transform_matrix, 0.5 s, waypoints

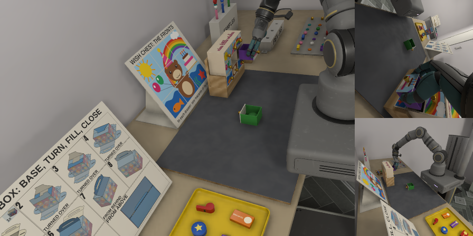R 352 -313 123, 34 -3 -94, 9 100 0, 48, tips 12 7 104, 18 67 105, 3 67 105. Base. Camera 118 723 677, 41 -68 -61, -91 -37 -19
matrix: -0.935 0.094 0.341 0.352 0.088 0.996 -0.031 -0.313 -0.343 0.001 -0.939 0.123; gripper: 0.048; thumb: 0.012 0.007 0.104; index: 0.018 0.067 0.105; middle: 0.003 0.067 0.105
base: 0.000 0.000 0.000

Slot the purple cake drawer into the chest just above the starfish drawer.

matrix: -0.931 0.090 0.355 0.356 0.086 0.996 -0.027 -0.312 -0.356 0.006 -0.935 0.123; gripper: 0.033; thumb: 0.013 0.016 0.104; index: 0.017 0.061 0.104; middle: 0.003 0.063 0.104
